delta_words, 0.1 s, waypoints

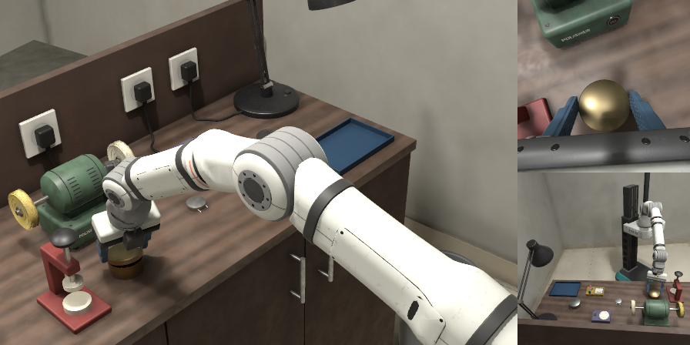R -275 914 1122, -21 90 37, 87 0 49, 68. Camera 1763, -2 56 83, 100 3 0

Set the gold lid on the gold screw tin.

R right 19 down 5 near 20 tipaway 0 close 10
